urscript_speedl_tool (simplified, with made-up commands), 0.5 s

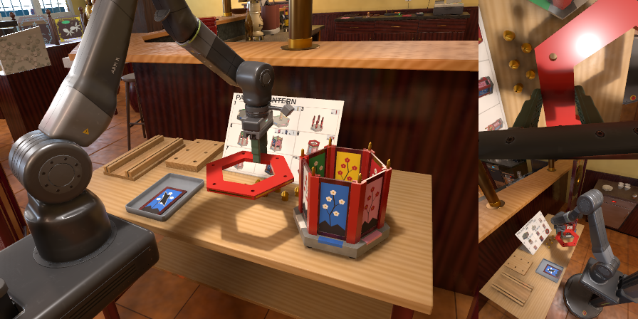R 32 420 884, 0 100 1, -41 1 -91, 43. Base. Camera 610, -3 44 90, 100 7 0

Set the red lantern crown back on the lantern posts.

speedl(in_tool([0.047, -0.010, -0.172, -0.01, 0.00, -0.68]), a=5)
rq_move(179)
set_base([0.000, 0.000, 0.000])
